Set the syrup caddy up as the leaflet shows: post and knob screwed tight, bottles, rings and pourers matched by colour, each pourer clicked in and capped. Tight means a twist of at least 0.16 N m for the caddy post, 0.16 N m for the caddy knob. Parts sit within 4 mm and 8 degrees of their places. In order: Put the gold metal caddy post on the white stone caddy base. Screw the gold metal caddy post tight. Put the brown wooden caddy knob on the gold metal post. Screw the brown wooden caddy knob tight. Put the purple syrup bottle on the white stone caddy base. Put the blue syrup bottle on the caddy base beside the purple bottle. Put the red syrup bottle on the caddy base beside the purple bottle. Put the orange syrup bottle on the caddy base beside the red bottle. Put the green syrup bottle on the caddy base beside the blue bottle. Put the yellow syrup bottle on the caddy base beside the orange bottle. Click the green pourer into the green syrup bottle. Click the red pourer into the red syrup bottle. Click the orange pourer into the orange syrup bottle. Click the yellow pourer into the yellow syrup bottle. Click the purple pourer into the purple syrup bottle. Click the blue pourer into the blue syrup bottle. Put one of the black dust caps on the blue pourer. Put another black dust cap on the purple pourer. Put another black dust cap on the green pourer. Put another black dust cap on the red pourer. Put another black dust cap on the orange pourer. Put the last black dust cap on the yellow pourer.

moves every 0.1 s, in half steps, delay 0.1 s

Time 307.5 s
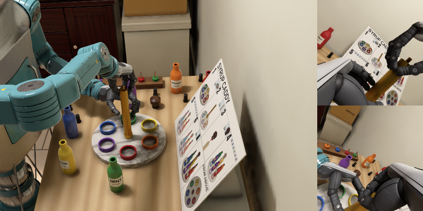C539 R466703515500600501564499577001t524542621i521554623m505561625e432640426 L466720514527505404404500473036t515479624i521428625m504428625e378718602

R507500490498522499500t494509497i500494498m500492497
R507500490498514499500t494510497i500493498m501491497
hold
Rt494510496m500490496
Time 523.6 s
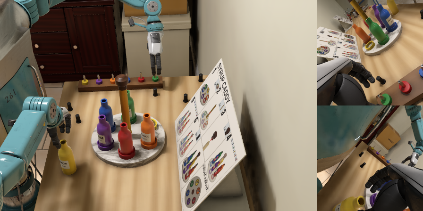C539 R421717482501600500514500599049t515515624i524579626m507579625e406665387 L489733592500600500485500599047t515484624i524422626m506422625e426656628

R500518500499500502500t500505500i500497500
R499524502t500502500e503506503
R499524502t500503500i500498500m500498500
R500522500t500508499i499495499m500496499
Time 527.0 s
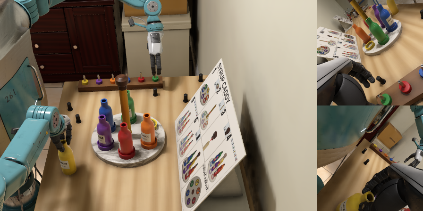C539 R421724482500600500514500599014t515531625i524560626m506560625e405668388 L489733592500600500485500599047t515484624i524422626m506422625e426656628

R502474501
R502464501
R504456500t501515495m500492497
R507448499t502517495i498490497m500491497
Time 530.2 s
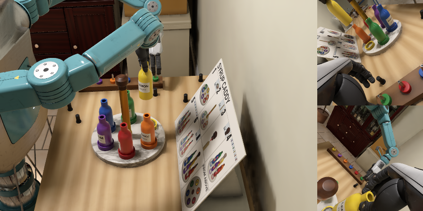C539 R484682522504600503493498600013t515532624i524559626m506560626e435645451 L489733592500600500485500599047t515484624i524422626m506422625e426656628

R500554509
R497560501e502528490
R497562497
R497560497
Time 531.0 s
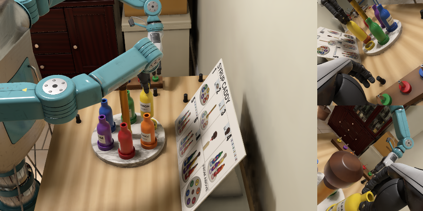C539 R484706525505600503492497600013t515532624i524559626m506560626e435658451 L489733592500600500485500599047t515484624i524422626m506422625e426656628

R497530501t502519494i497489496
R499520502
R500510500
R500504500
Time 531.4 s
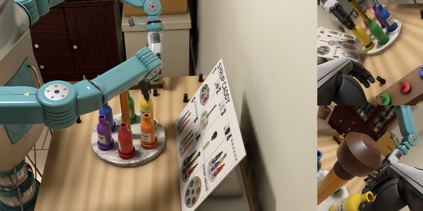C539 R484713525505600503492497600013t515532624i524559626m506560626e435662452 L489733592500600500485500599047t515484624i524422626m506422625e426656628

hold
hold
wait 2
R501500498503500499500
hold
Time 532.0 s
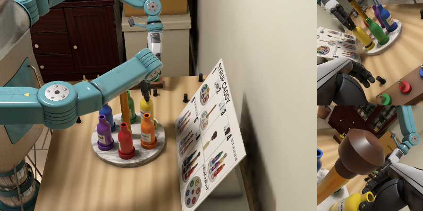C539 R484713525505600503492497600013t515532624i523559626m506560626e435662451 L489733592500600500485500599047t515484624i524422626m506422625e426656628

R502502501503500499500
R501502503503500497500
R501502503503500497500
hold
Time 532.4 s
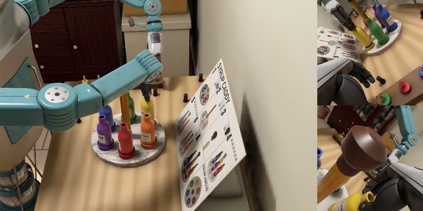C539 R484714525506600506492495600013t515532624i523559626m506560626e435663450 L489733592500600500485500599047t515484624i524422626m506422625e426656628

R502500501
R502500501501500498500
hold
hold
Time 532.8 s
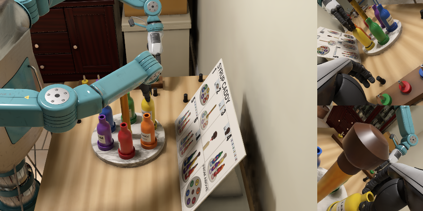C539 R484714526507600506492494600013t515532624i523559626m506560626e435664450 L489733592500600500485500599047t515484624i524422626m506422625e426656628

R500502500
R500506500
R502510501e500498504
R502512501
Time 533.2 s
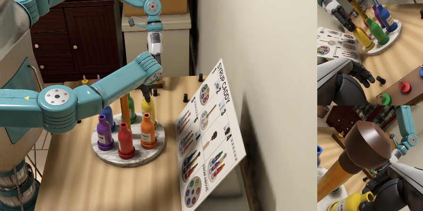C539 R484715525507600506492494600013t515532624i523559626m506560626e435664450 L489733592500600500485500599047t515484624i524422626m506422625e426656628

R502514501
R500514500
R500514500
R500514500
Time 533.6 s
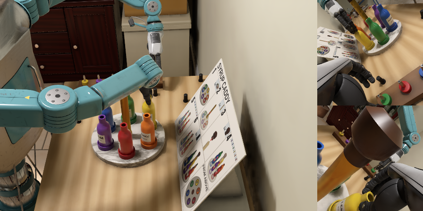C539 R485718526507600506492494600013t515532624i523559626m506560626e434665451 L489733592500600500485500599047t515484624i524422626m506422625e426656628

R500510500
R500506500
hold
hold
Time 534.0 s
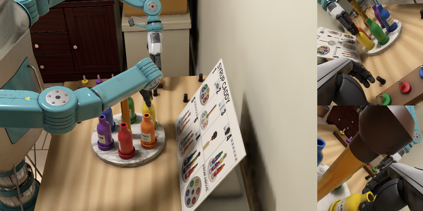C539 R485719526507600507492494599013t515532624i523559626m506560625e434666452 L489733591500600500485500599047t515484624i524422626m506422625e426656628

R501506498t500510497i499494498m500495498
Rt499500500i500499500m500499500
Rt500499500i500501500m500501500
Rt500499500i500502500m500502500
Rt500499500i500503500m500503500
Rt500498500i500503500m500503500
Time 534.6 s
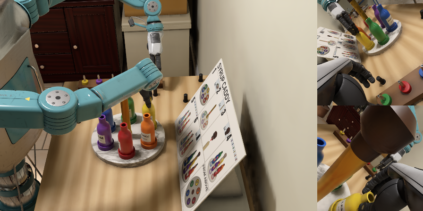C539 R485720525507600506492494600017t514529625i524561626m506561626e434666451 L489733591500600500485500599047t515484624i524422626m506422625e426656628

Rt501492500i500510500m500509500
Rt501486499i500517499m500513500
Ri500512499
Rt500495500i500506500m500507500
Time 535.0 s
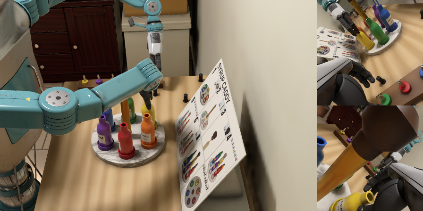C539 R485720525507600506492494600033t515522625i524571626m506570626e434666451 L489733592500600500485500599047t515484624i524422626m506422625e426656628

hold
hold
Rt500501500
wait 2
R500494500499500502500
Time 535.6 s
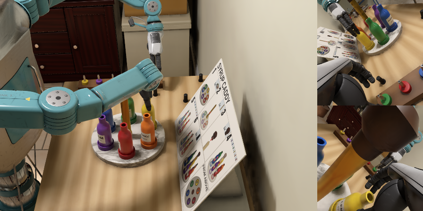C539 R485720525507600506492494600045t515517624i524577626m506577626e434666451 L489733592500600500485500599047t515484624i524422626m506422625e426656628

R500484500
R501470503497500503500
R502460501495500506500t500499500
R503450499494500508500
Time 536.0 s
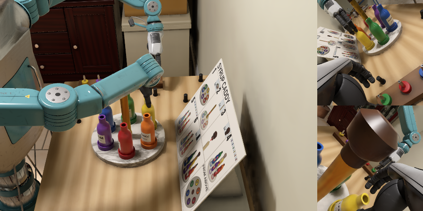C539 R485716526505600505492496600044t515517624i524577626m506577626e434664452 L489733591500600500485500599047t515484624i524422626m506422625e426656628

R504446491492500507500
R508450468493502506500
R510456445496506505500t500501500
R510464421499508502500e506476426
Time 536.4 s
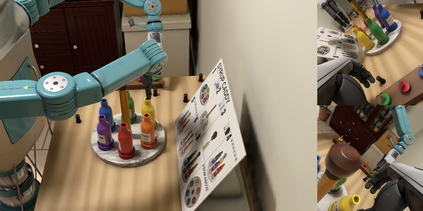C539 R486705521501600500493500600045t515516624i524577626m506577626e435658455 L489733592500600500485500599047t515484624i524422626m506422625e426656628

R509470405500508500500i500499500
R503476398500512500500
R494480398504514502500m500499500
R483488399507518499500t500501500i500499500e472498379
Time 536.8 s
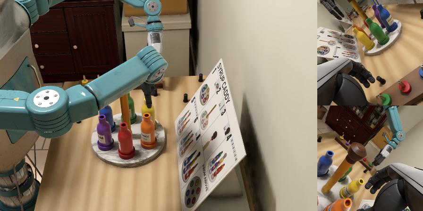C539 R487699501501600500501500600044t515517624i524576626m506577626e435654436 L489733592500600500485500599047t515484624i524422626m506422625e426656628

R473496402510522498500t500502500i500498500m500498500
R461502403512524499500t500504499i500497499m500498499
R456506405513524500500t500502500i500498500m500498500e432514380
R454506408516526499500t500503500i500498500m500498500
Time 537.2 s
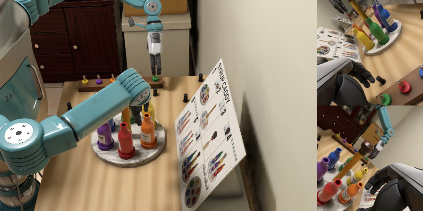C539 R480698481503600507517492598039t515520624i524574625m506574625e426655410 L489733592500600500485500599047t515484624i524422626m506422625e426656628

R453506412516526499500t500507499i500496499m500496499
R450508417516526499500t500501500i500499500m500499500
R447514425517526497500t500505499i500497499m500497499e402512422
R445516437517526492500t500499501i500500501m500499501
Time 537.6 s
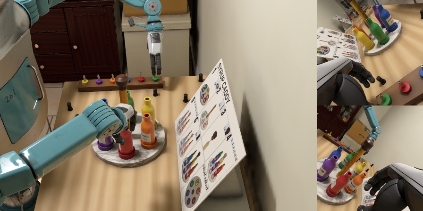C539 R470699463508598518536480591033t515524624i524571625m506572625e408659388 L489733591500600500485500599047t515484624i524422626m506422625e426656628

R444518450517524492500t500503500i500499500m500498500
R446520460517522492500t500499501
R453520467517520492500t500503500i500498500m500498500
R462516473514516493500t500499500i500499500m500499500
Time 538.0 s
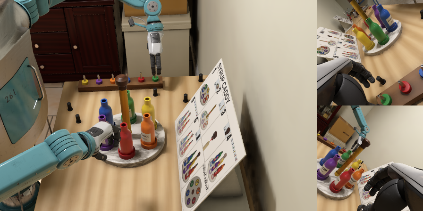C539 R459703453518594528549467580030t515525624i524570625m506570625e386661376 L489733592500600500485500599047t515484624i524422626m506422625e426656628

R470512479511512496500
R480508486507508499500
R488506492504506500500
R495504497
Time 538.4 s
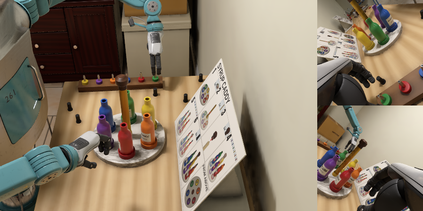C539 R454705449524591533555459573030t515524624i524569625m506569625e374662373 L489733592500600500485500599047t515484624i524422626m506422625e426656628

hold
R500500500
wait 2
L500506500
L500514500499500497500t500499500m500501500
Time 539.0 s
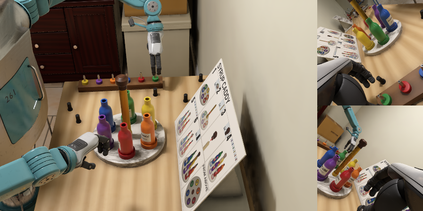C539 R453705449524591533556459573030t515524624i524569625m506569625e373662372 L489733592500600500485500599047t515484624i524422626m506422625e426656628

L497522501497500497500
L497526501497498497500i500501500
L499528502497498497500
L502528501497500497500
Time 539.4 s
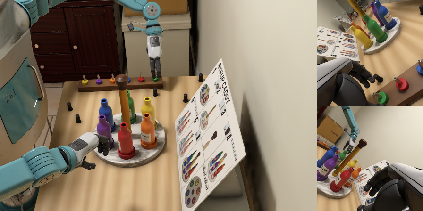C539 R453705449524591533555459573030t515524624i524569625m506569625e373662372 L489738592502600499484502599046t515484624i524423626m506423625e426658628

L500526500497500497500t501495499i500502499m500502499
L500524500t500498500i500502500m500502500
L500520500t500496500i500503500m500502500
L500514500t500500501i500501500
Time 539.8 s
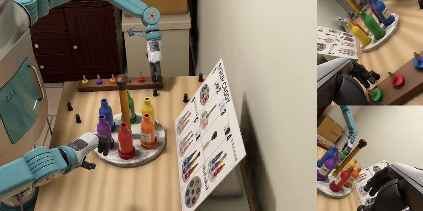C539 R453705449524591533555459573030t515524624i524569625m506569625e373662372 L489743592504600497484504599041t515481624i524425625m506424625e427660627

L500506500
Lt500501500
hold
Lt500498499
Lt500493499i500502500m500503500
Lt500498500m500502500
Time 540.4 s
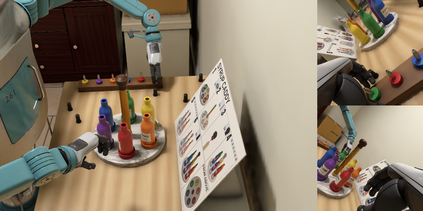C539 R453705449524591533555459573030t515524624i524569625m506569625e373662372 L489744592504600497484503599040t515481624i524426625m506425625e428660627

Lt500497500
Lt501490498i500505499m500505498
Lt500499500i500500501m500501500
Lt500495499i500502500m500503500
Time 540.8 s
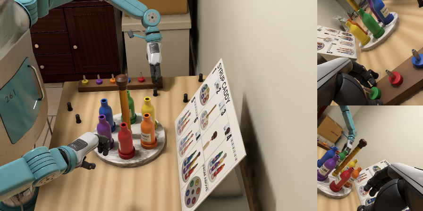C539 R453705449524591533555459573030t515524624i524569625m506569625e373662372 L489744592504600497484503599029t515473624i524430625m506429624e428660627

Lt501492498i499504499m500504499
Lt501483496i499510498m500509498
Lt501486497i499507499m500507498
Lt501490498i500507499m500506499
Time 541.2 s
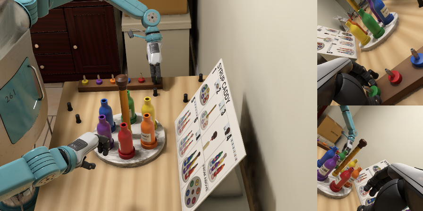C539 R453705449524591533555459573030t515524624i524569625m506569625e373662372 L489744592504600497484503599017t516466622i523433624m506434624e428660627

Lt501489497i499508498m500508498
Lt501488496i499509498
Lt501487496i499509498m500508498
hold
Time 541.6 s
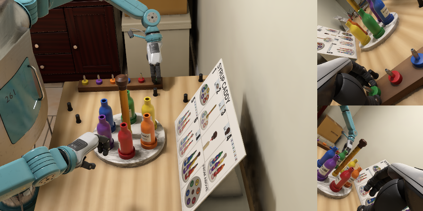C539 R453705449524591533555459573030t515524624i524569625m506569625e373662372 L489744592504600497484503599016t516466623i523434625m506435624e428660627

Lt501486496
Lt501486495m500508497
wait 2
L500500500
L500496500
L500492500
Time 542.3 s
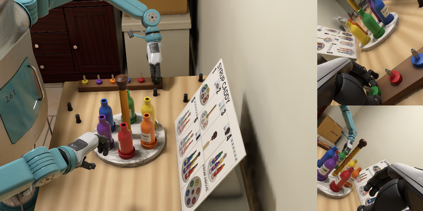C539 R453705449524591533555459573030t515524624i524569625m506569625e373662372 L489744592504600497484503599016t516466623i524435625m506435625e428660627

L500486500
L500482500
L500480500
L500480500
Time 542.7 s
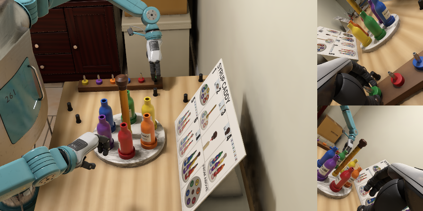C539 R453705449524591533555459573030t515524624i524569625m506569625e373662372 L489741592504600497484503599016t516466623i524435625m506435625e427659628

L500482500
L500482500
L500484500
L500490500
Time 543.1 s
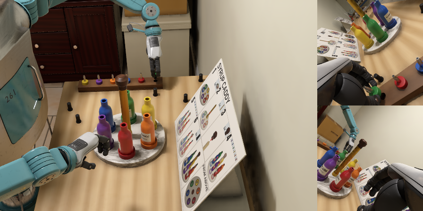C539 R453705449524591533555459573030t515524624i524569625m506569625e373662372 L489737592504600497484503599016t516466623i524435625m506435625e425658629

L500494500
hold
hold
hold
L499496497
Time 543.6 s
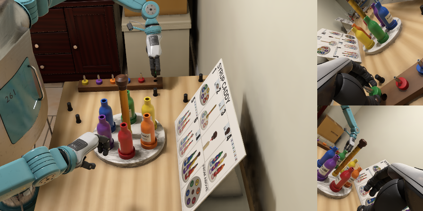C539 R453705449524591533555459573030t515524624i524569625m506569625e373662372 L489736592504600497484503599016t516466623i524435625m506435625e425658629

L497490497
L496480494500496500500
L494470489500494500500
L493460486500492500500
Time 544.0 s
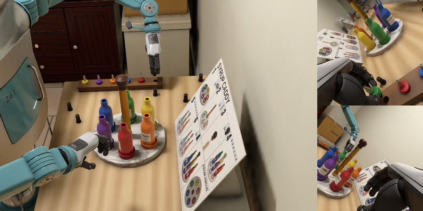C539 R453705449524591533555459573030t515524624i524569625m506569625e373662372 L488733591504600497482503598016t516466623i524435625m506435625e424657630

L493450481500492500500
L489440475500490500500
L487432470500486500500
L483434457500482500500
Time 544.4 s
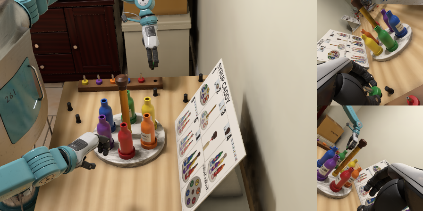C539 R453705449524591533555459573030t515524624i524569625m506569625e373662372 L486722586504600498476503597016t516466623i524435625m506435625e419655632

L478442443500480500500
L474456433498478499500
L470470427497476501500
L468480421497476501500
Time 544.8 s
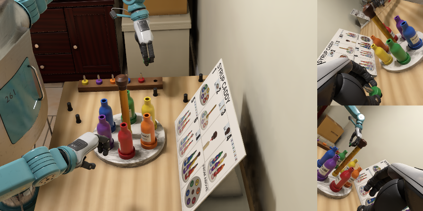C539 R453705449524591533555459573030t515524624i524569625m506569625e373662372 L481711574505600499461503592016t516466623i524435625m506435625e413654635

L467484419499478502500
L467486419499478502500t502486496
L469484420498476499500
L470486422498478499500e541486484
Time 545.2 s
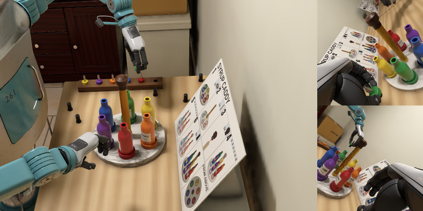C539 R453705449524591533555459573030t515524624i524569625m506569625e373662372 L474707557505600499446503584016t516466623i524435625m506435625e415653634

L473488426499480502500
L477492436499482502500
L479498446498486499500
L484504458
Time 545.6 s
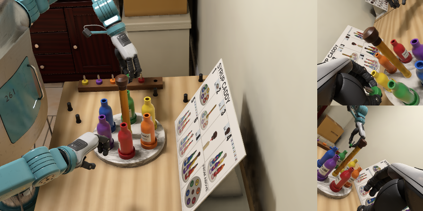C539 R453705449524591533556459573030t515524624i524569625m506569625e373662373 L469705542505600500435503576016t517466623i524435625m506436625e425651629

L488508468500498500500
L492510479e523494484
L495508487
hold
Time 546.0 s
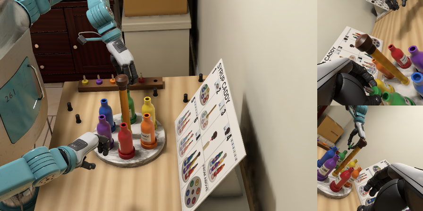C539 R453706449524591533556459573030t515524624i524569625m506569625e373662373 L466707536505600500434504575016t517466623i524435625m506436625e431650625

hold
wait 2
L500502500
L500504500501500503500
L497508501
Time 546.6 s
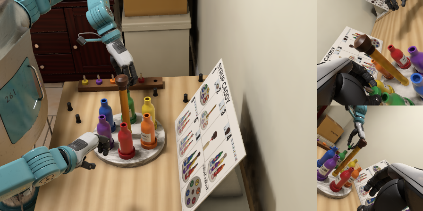C539 R453705449524591533555459573030t515524624i524569625m506569625e373662372 L466707535505600500434504575016t517466623i524435625m506436625e432650625

L497510501503500503500
L497512501
L498510499
L498508499
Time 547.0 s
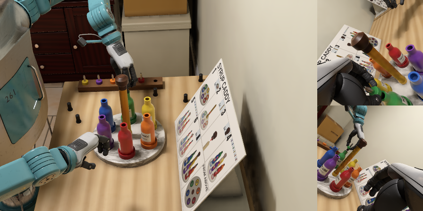C539 R453705449524591533555459573030t515524624i524569625m506569625e373662372 L466709536503600501434501575016t517466623i524435625m506436625e433650624

L500508500
L500508500
L500506500
L499508502
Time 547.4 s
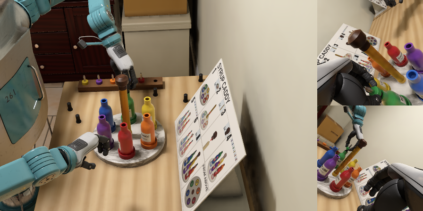C539 R453705449524591533555459573030t515524624i524569625m506569625e373662372 L465711535503600501434501575016t517466623i524435625m506436625e433651624

L499510502
L500510500t501485494
L500510500
L500508500
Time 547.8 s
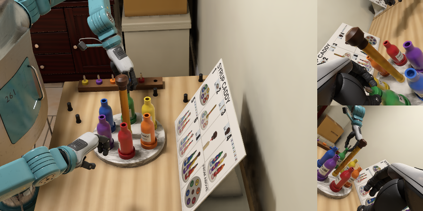C539 R453705449524591533555459573030t515524624i524569625m506569625e373662372 L465712536503600501434501575016t517466623i524435625m506436625e433652624

hold
L500502500
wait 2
L498504499
L498506499
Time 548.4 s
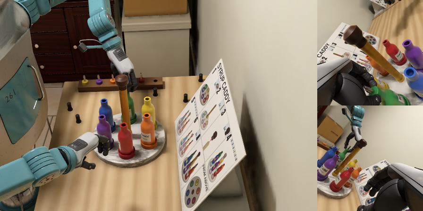C539 R453705449524591533555459573030t515524624i524569625m506569625e373662372 L465713536503600501434501575016t517466623i524435625m506435625e433652624

L500508500
L499510502
hold
R500500500
